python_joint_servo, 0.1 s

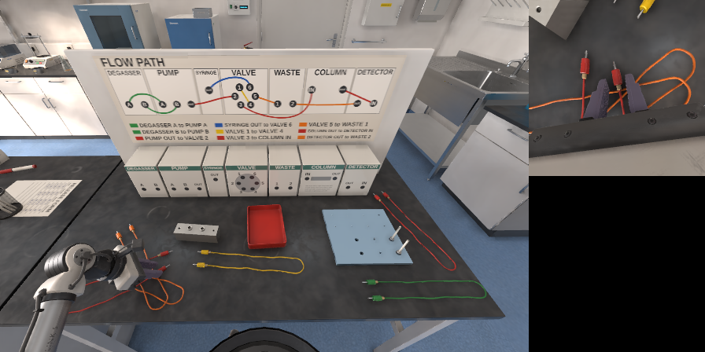R joints -115 64 88 106 -91 -83 60, 552 328 29, 33 -38 -86, -75 -66 0, 26. Torso joints 680. Base. Head 0 41. Camera 254 0 660, 75 0 -66, 0 -100 0
arm.servo_j([-2.013, 1.117, 1.540, 1.849, -1.593, -1.449, 1.044])
arm.gripper.move(0.026)
torso.move(0.680)
base.move(0.000, 0.000, 0.000)
head.move(-0.001, 0.716)

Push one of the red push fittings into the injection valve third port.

arm.servo_j([-2.011, 1.100, 1.558, 1.850, -1.569, -1.433, 1.039])
head.move(0.002, 0.716)
